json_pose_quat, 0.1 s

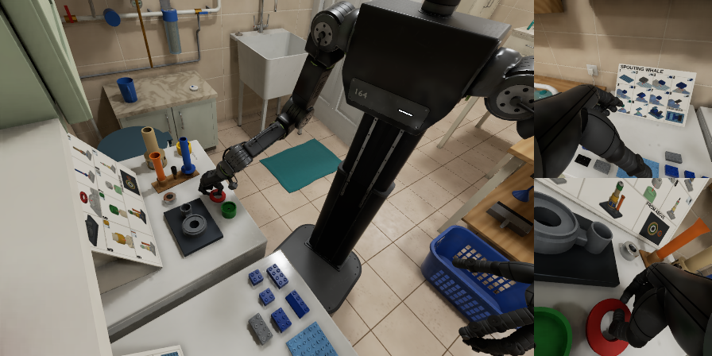R 407 -352 872, 0 0 -100, 63 -78 0, 4, tips 15 26 91, 15 47 92, 5 37 54, -8 36 48, -18 34 44. L 464 281 1257, 21 -61 -77, -94 -34 1, 81, tips 13 10 103, 18 -89 104, 3 -90 105, -11 -90 102, -24 -88 86. Base. Camera 750 148 1581, -56 -42 -71, -67 74 9
{"right": {"position": [0.407, -0.352, 0.872], "rotation": [0.000, 0.942, 0.335, 0.000], "gripper": 0.004, "thumb": [0.015, 0.026, 0.091], "index": [0.015, 0.047, 0.092], "middle": [0.005, 0.037, 0.054], "ring": [-0.008, 0.036, 0.048], "little": [-0.018, 0.034, 0.044]}, "left": {"position": [0.464, 0.281, 1.257], "rotation": [0.198, 0.770, -0.539, 0.278], "gripper": 0.081, "thumb": [0.013, 0.010, 0.103], "index": [0.018, -0.089, 0.104], "middle": [0.003, -0.090, 0.105], "ring": [-0.011, -0.090, 0.102], "little": [-0.024, -0.088, 0.086]}, "base": [0.000, 0.000, 0.000]}

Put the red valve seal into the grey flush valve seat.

{"right": {"position": [0.438, -0.339, 0.909], "rotation": [0.000, 0.924, 0.382, 0.005], "gripper": 0.000, "thumb": [0.015, 0.029, 0.090], "index": [0.016, 0.044, 0.090], "middle": [0.005, 0.038, 0.055], "ring": [-0.008, 0.036, 0.049], "little": [-0.018, 0.035, 0.045]}, "left": {"position": [0.463, 0.281, 1.257]}}
